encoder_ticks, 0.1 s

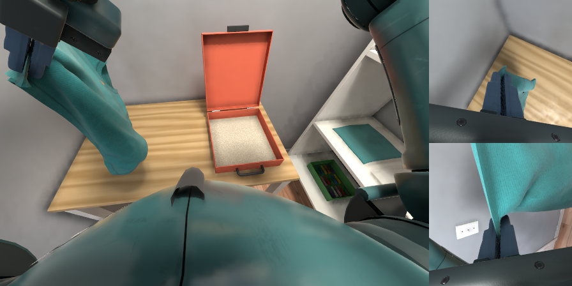R joints 114 9 -76 103 -77 52 90, 315 192 454, 7 78 -63, 26 -62 -74, 3. L joints 131 24 -111 57 85 -101 -145, 598 304 515, 37 48 -80, 31 -87 -39, 3. Torso joints 415. Base. Camera 102 -12 534, 60 -8 -80, -13 -99 0
3340,2152,1185,3218,1170,2636,3072,3,3538,2321,789,2695,3013,898,396,3,415,0,0,2048

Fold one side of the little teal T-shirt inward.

3340,2152,1185,3218,1170,2636,3073,5,3538,2320,789,2694,3012,899,395,0,415,11,24,2048
